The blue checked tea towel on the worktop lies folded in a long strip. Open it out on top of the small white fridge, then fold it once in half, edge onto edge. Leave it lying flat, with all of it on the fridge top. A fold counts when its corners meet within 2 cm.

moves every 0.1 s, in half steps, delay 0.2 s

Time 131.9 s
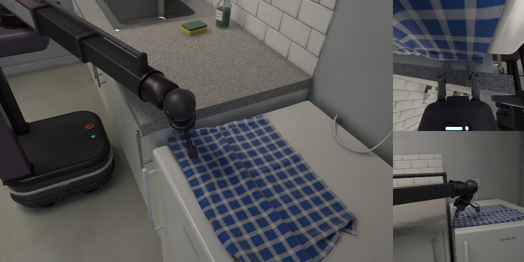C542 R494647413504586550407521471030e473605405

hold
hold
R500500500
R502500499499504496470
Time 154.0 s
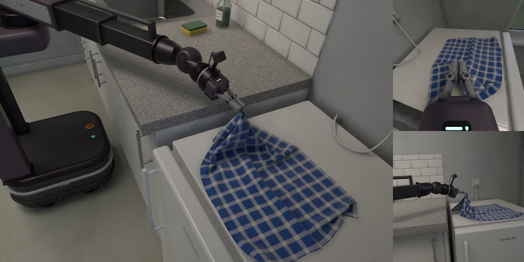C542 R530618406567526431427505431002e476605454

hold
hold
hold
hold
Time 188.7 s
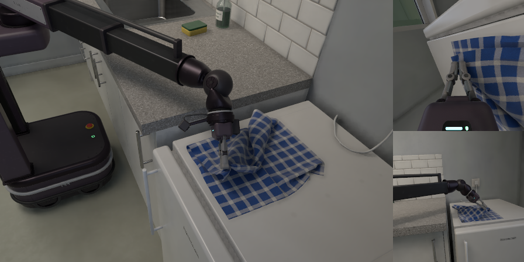C542 R520639373512571431484570569001e495604424

R501514473511478501500
R501508486507488499500
hold
hold
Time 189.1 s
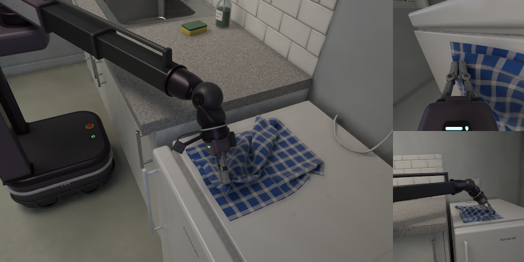C542 R520642366524578442469563571001e489604411

hold
hold
R500506497507500502500
R501516492517498504500
R503524487525498508500
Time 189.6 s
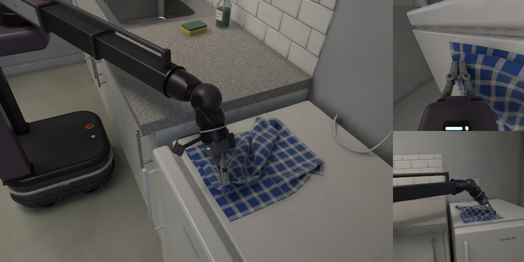C542 R520642366525578443469562572001e489604410

R504528486532496510500
R505528488534496513500
R504526486533496514500
R504518489527498511500
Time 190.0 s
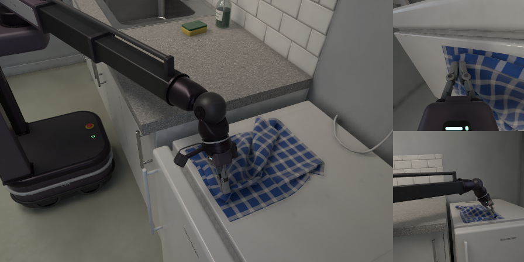C542 R521647363521589459464546581001e491604401

R503512495519498507515
R502504499509498505500
R500502500
hold
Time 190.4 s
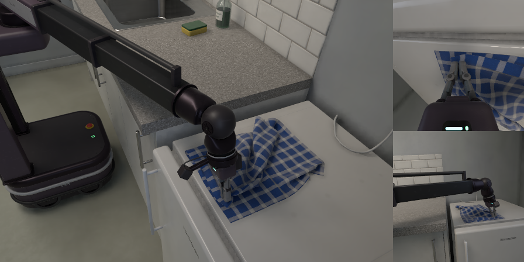C542 R521651361515596476459528587004e495604390

hold
hold
R500492503489500493500
R499482506474498488500
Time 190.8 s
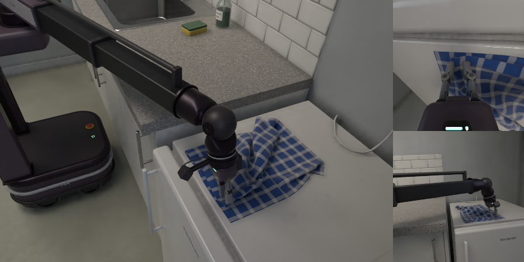C542 R521651361514596476459528587017e496604389

R500468518459490485500
R502456530448480484500
R504450546442464496500
R508452563442448515500
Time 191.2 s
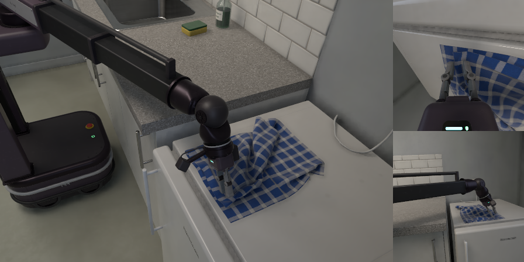C542 R521646364524587457458549576017e492604398

R517464577446438532500
R518474587452434545500
R519486598457434554500
R519494607462436560500
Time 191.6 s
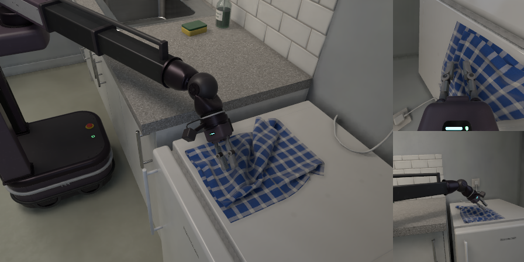C542 R524638378536569437429564530017e486604420

R518498610464440563500
R517498611467442561500
R513500591476454549500
R508500566481468534500
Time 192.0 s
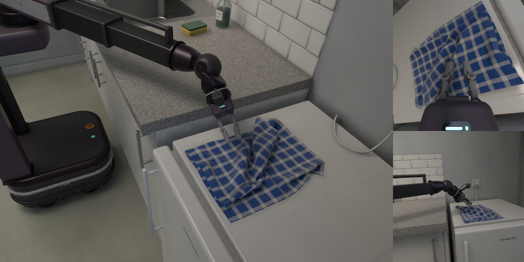C542 R527637401535567435406526477017e489604443

R505502535491484518500
R502502512498494507500
hold
hold
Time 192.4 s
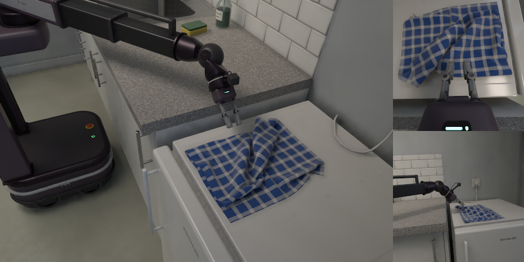C542 R529637413534567434410503456017e490604457

hold
R500498500
hold
R502498499
hold
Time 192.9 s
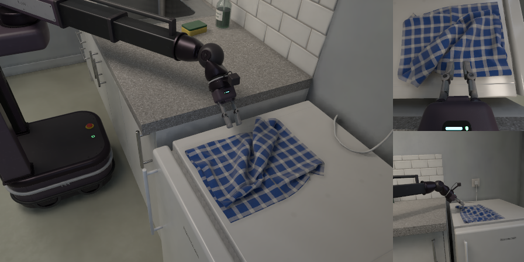C542 R529637413534567434410502456017e491604457

hold
hold
R501512502508500504500
R504524502518500509500
R506538501528502515500
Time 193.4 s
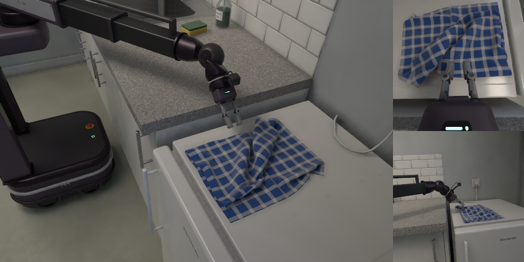C542 R529636412534567434410502456017e491604457

R507544502535502520500
R507544499539500522500
R506540498541500521500
R503534497541500521500
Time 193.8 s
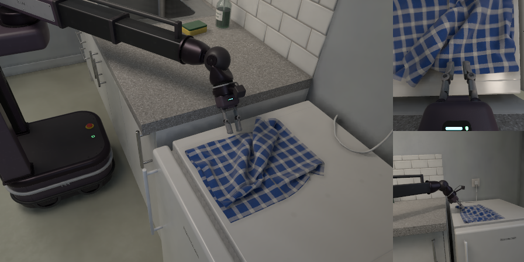C542 R530643413526581448410501457017e496604450

R503526497541500521500
R503516497534500516500
R500510497525500511500
R499504498512500505500
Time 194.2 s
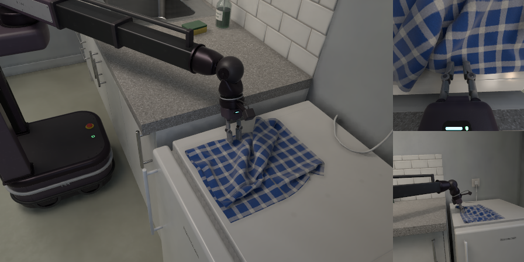C542 R531651412512596474410500457017e504604438

hold
hold
R500502500
R500504500
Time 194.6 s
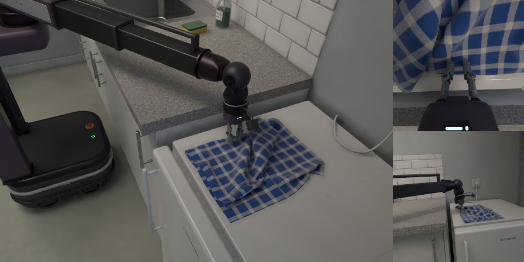C542 R531652412507599486410500457017e507604432

R500506500
R500504500
R500502500501500502500
hold
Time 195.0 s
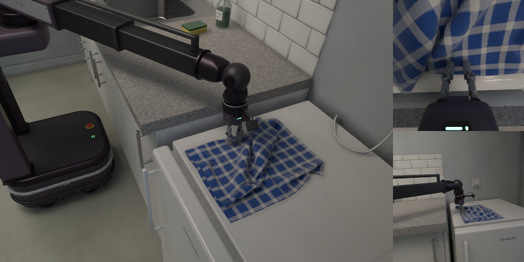C542 R531652412508599485410501457017e507604432

hold
R495502507
R490502516
R483502527
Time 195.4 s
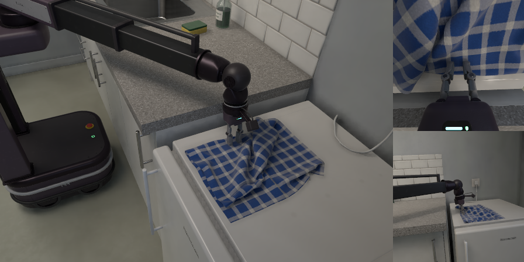C542 R531652412507599486410500457017e507605432

R480502532
R478502536
R478502536
R482502531
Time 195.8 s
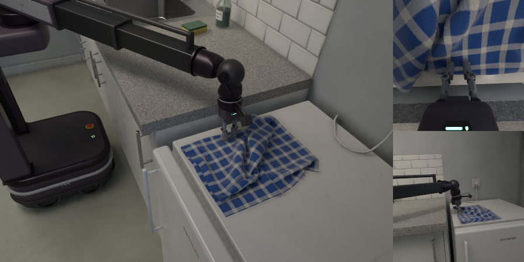C542 R527652418507599486410500457017e504605437

R487502521
R493502514
hold
hold
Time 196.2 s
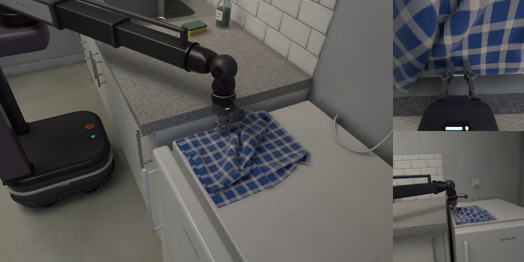C542 R524652423507599486410500457017e499605442

hold
R502498499490502491500
R505492496479508478500
R507478489469518463500
R510462484463530450500
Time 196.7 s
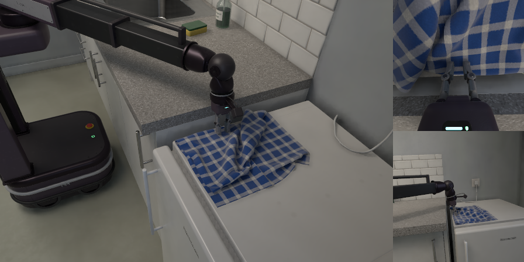C542 R524652423511598481409502458017e498605444

R515450480469544440500
R523448478480554436500
R531456472502560431500
R536466468524564426500
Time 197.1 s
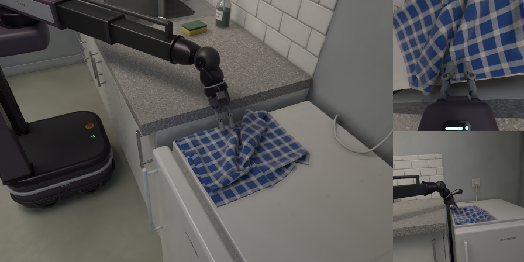C542 R526644419536582454407529480017e488605453

R537478466541566424500
R538484471552564428500
R541486474558560429500
R542484475562560430500
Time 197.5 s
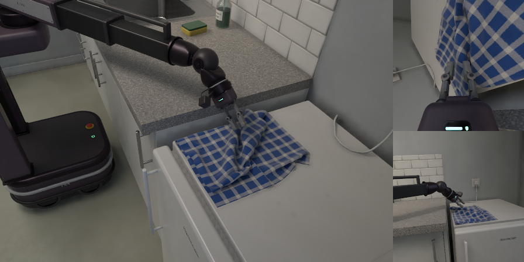C542 R534638413551569448436571531017e487605452

R540486477566560432500
R539484475568558435511
R536486478570556437500
R536486481574554439500
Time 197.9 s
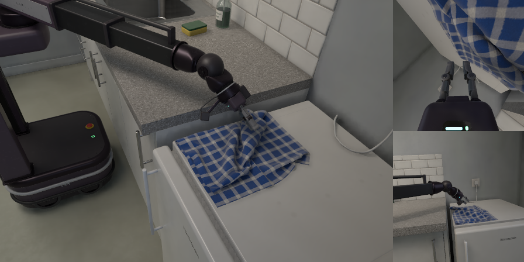C542 R543635407563563454498561579017e490605444

R534488482576554442500
R532488482579554445500
R528492484581552448500
R527494485586552450500
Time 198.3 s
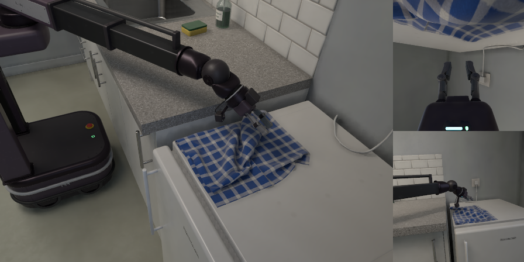C542 R550632403572557459548501587028e494605437

R528496484589550454500
R526498484590548459500
R526502484594550463500
R524504485597548469500
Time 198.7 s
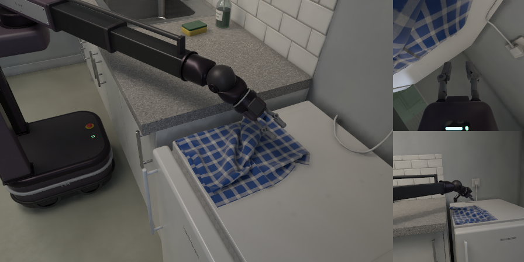C542 R556631400577554467563436543028e497605431

R523506486598548473500
R521506488599546478500
R519506489600548482500
R519506489599548488500
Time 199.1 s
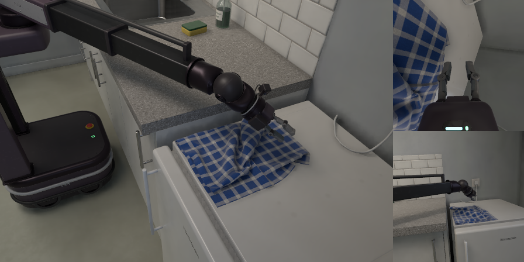C542 R561633397580557479548419467028e501605422

R518508490597548492500
R515508490596546496500
R512506493578538500500
R509504495559528503500
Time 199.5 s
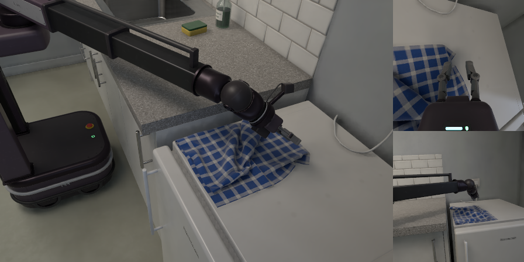C542 R565634394580560494520464409028e506605413

R504502499534516503500
hold
hold
R502498509
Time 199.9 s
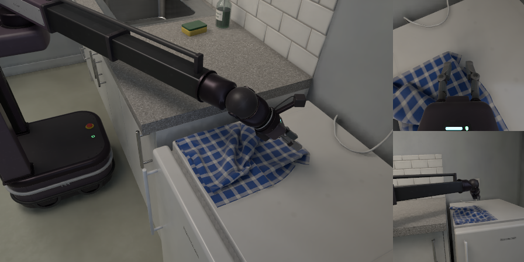C542 R567635393579562502503501400028e508605407

R503498516
R503498513
R502500506
hold
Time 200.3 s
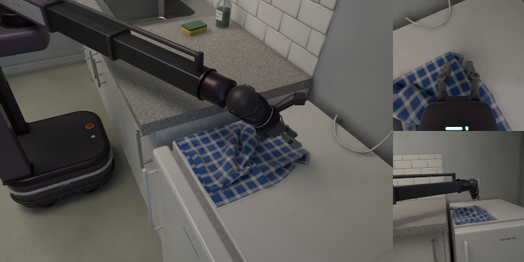C542 R567635395579562502503500400028e508605408

hold
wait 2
R500504500
R500518500e498518501
R500534500e498534501
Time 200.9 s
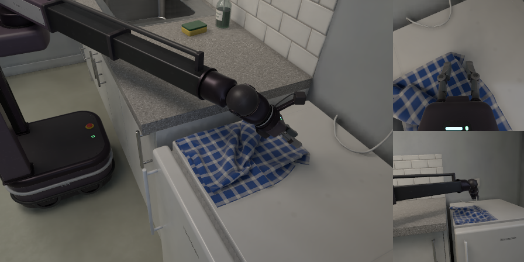C542 R567635396579562502503500400028e509605409

R500548500e501542502
R500552500e501544502
R500548500e501546502
R500536500e497540503
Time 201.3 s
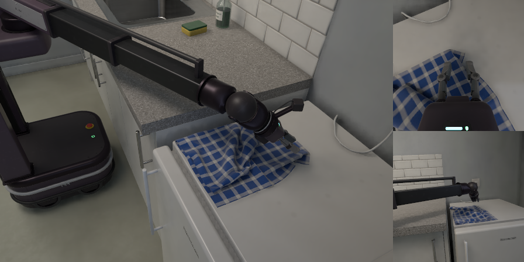C542 R567641396578562502503500400028e509611409

R500518500e497520503
hold
hold
R498498494
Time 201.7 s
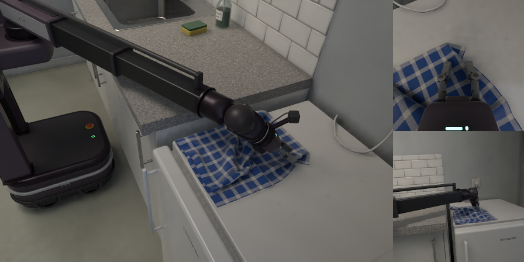C542 R567649396579562502503500400028e509619409

R497500490499502498500
R496500493
R499500498500500500500
hold
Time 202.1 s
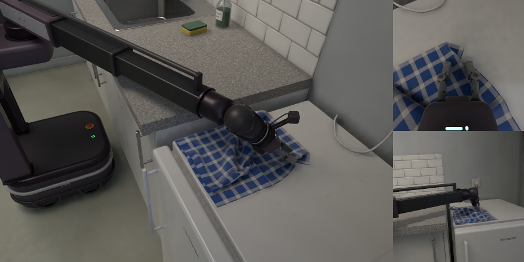C542 R567648394579561502502500400028e508618408

hold
R500498500
R500500500
R500508500e500510500
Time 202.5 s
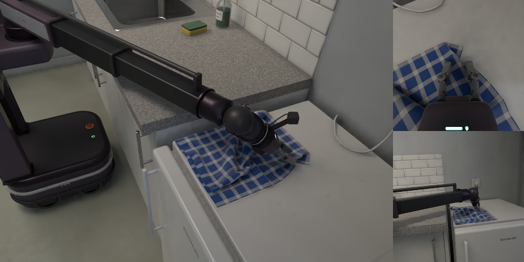C542 R567649394579561502502500400028e508619408

R500524500e500524500
R500532500e500532500
R500526500e500526500
hold
